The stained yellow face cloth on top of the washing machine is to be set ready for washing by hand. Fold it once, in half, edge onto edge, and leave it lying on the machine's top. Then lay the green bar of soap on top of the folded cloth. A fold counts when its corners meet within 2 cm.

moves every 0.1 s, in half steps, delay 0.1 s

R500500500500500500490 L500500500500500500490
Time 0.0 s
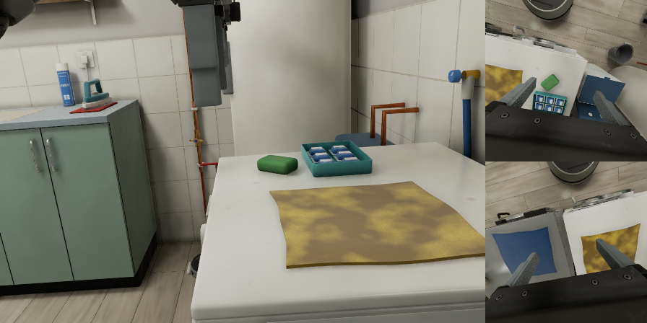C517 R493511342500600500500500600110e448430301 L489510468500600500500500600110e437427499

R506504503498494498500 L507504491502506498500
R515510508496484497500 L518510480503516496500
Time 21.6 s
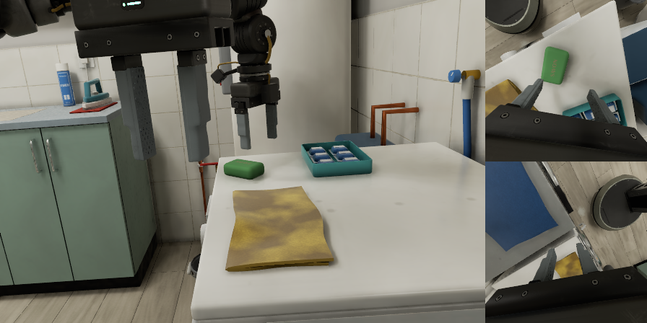C517 R484522328501600500406500533040e444434284 L504551453501600500562499578086e457462486

L463548493
L483558496500502500500e502530504
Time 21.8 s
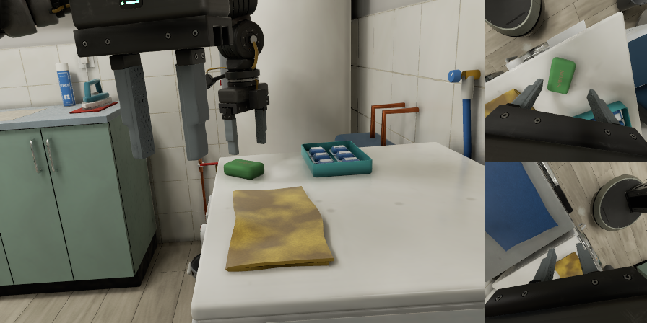C517 R484521328501600500406500533040e444434284 L499554452500600500563500578086e456463490

L496556499e505528495
L500544500
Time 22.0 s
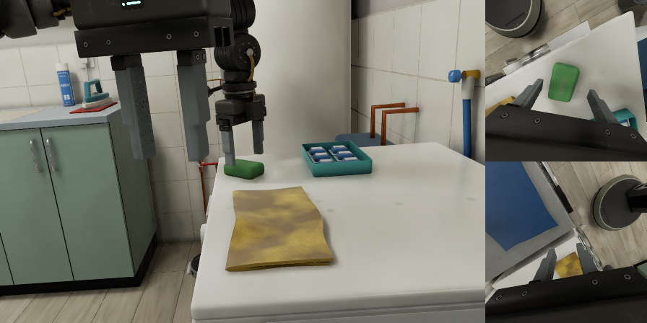C517 R484522328501600500406500533040e444434284 L498560451501600500563500577086e456466490

L498528500
L498514500
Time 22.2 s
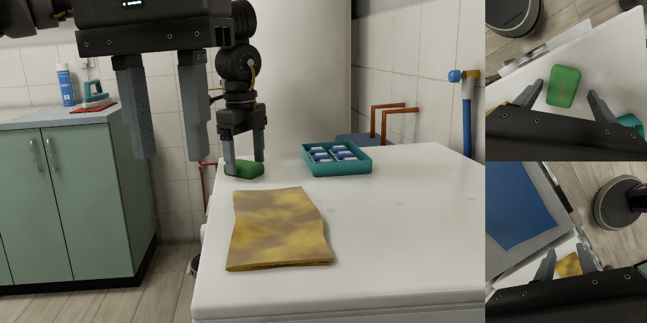C517 R484522328501600500406500533040e444434284 L498564452500600500564500577086e457469490

hold
L500500500
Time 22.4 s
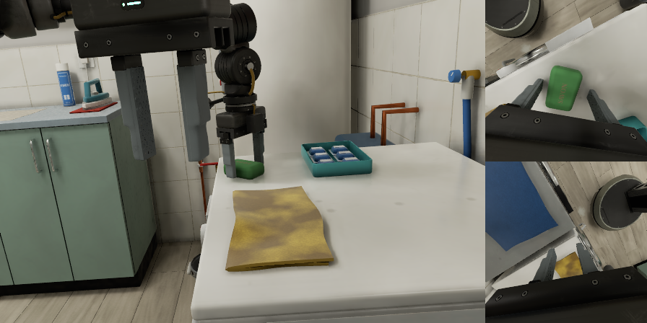C517 R484522328501600500406500533040e444434284 L498565451501600500564500577086e457470490

hold
L500500500500500500460
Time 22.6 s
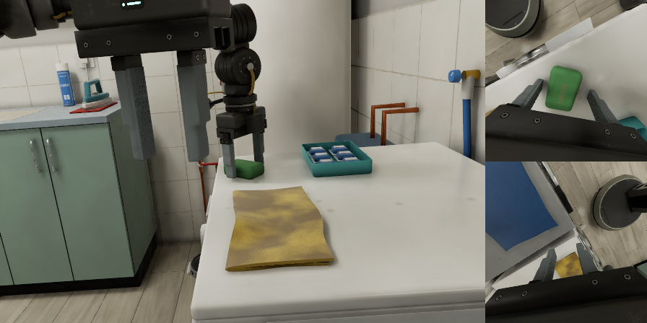C517 R484522328501600500406500533040e444434284 L498565452501600500564500577086e457470490

L500500500500500500460
L500500500500500500460
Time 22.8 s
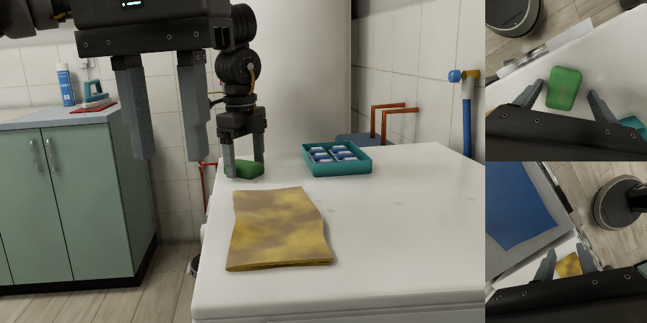C517 R484522328501600500406500533040e444434284 L498565452501600500564500577084e457470490

L500498500500500500463
hold
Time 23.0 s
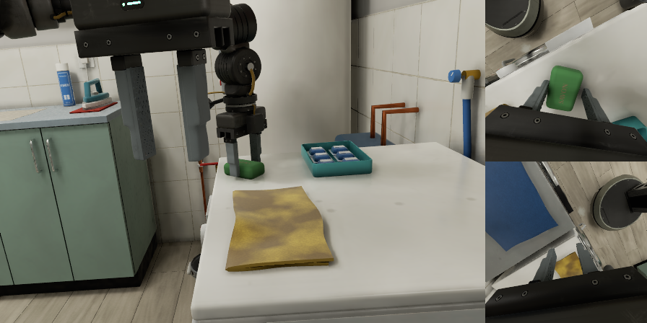C517 R484522328501600500406500533040e444434284 L498565451501600500564500577056e457470490

hold
hold
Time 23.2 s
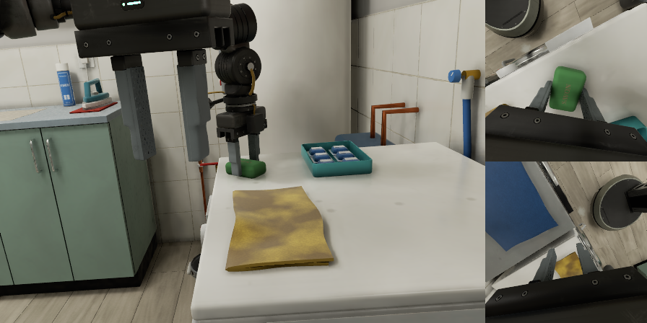C517 R484522328501600500406500533040e444434284 L498565452501600500564500577051e457470490

hold
L500472498
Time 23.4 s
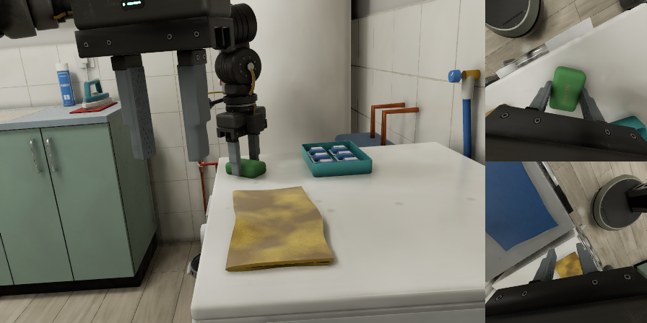C517 R484522328501600500406500533040e444434284 L498565452501600500564500577051e457470490

L499444496
L502420482500502502500
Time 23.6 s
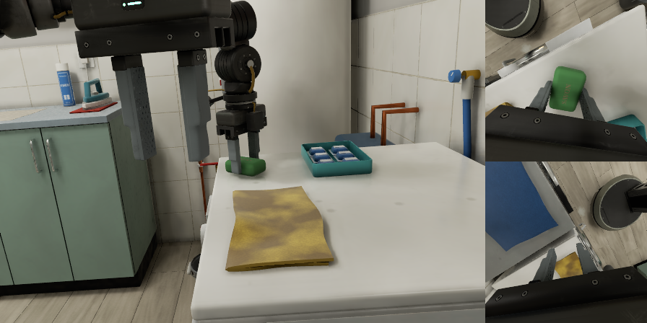C517 R484522328501600500406500533040e444434284 L498562451501600500564500577051e457469490

L504418465500506502500
L509434444500518502500
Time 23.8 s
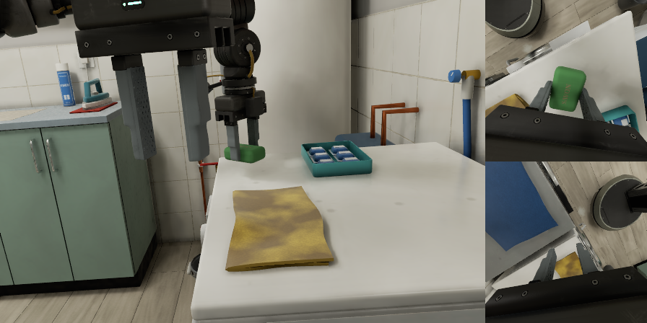C517 R484521329501600500406500533040e444434284 L498554450500600500564500577051e456465490

L512456434500530500500e513464440
L512480420500538500500
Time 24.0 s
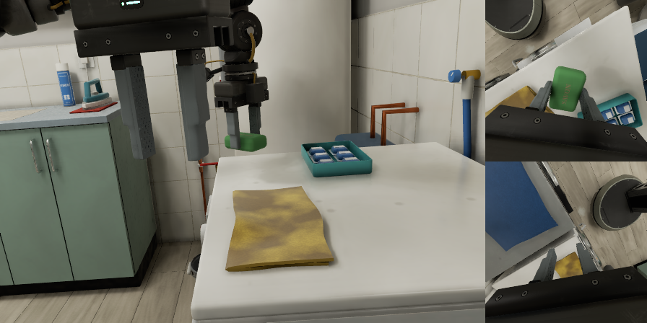C517 R484521328501600500406500533040e444434284 L499548444500600500569500572051e457460486

L513490412500540500500
L514498402500540500500
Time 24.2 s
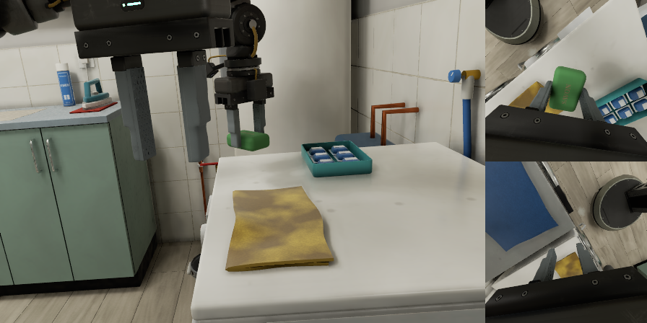C517 R484522328501600500406500533040e444434284 L500547436500600500578500562051e459458479

L516500401500538500500
L516500401500538498500
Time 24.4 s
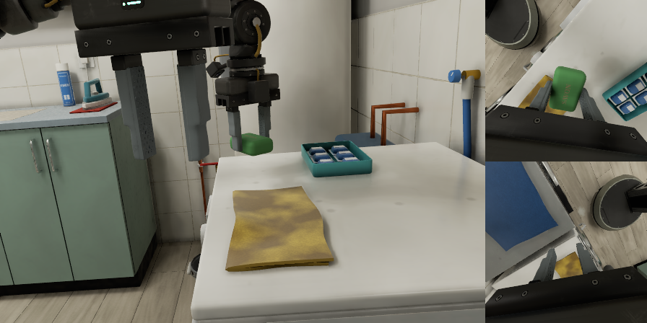C517 R484521328501600500406500533040e444434284 L502547427499600500586500551051e461458470

L516500401500540498500
L514500402500540500500
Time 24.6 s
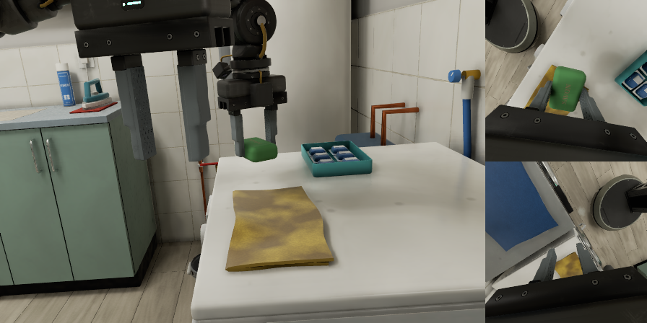C517 R484522328501600500406500533040e444434284 L503547417500600500592500540051e462458461

L514502402500540500500
L515506407500538498500e486506391
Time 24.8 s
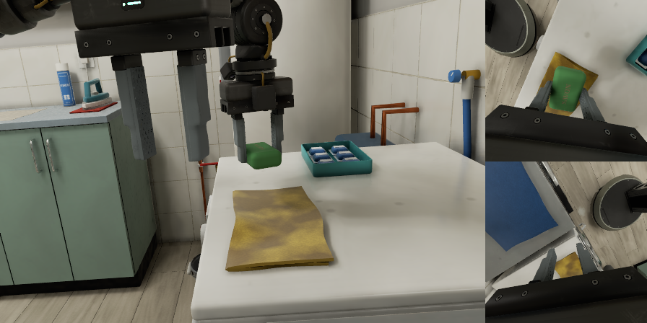C517 R484522328501600500406500533040e444434284 L505547407499600500596501527051e462459450

L514512416500538498500
L512522432500530498500
